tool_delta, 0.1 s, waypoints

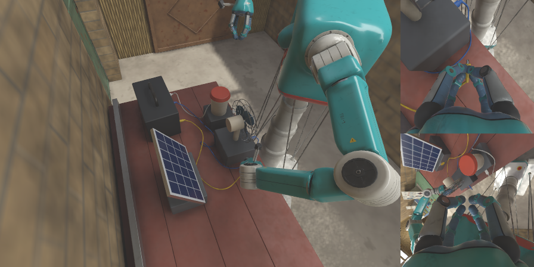R 146 461 813, -12 84 -53, 91 31 29, 13, tips 0 -14 123, 13 0 123, 0 13 123, -14 0 123. L 196 776 411, 22 79 57, 86 -44 27, 3, tips 0 4 121, 6 0 123, 0 -13 121, -13 0 122. Base. Camera 848, -1 80 60, 100 1 0

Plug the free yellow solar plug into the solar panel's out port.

R499500500500501501501t500501500i500500500m500500500r500500499 L504486504508517486497t500485489i473500479m500524484r524500484 B500500500
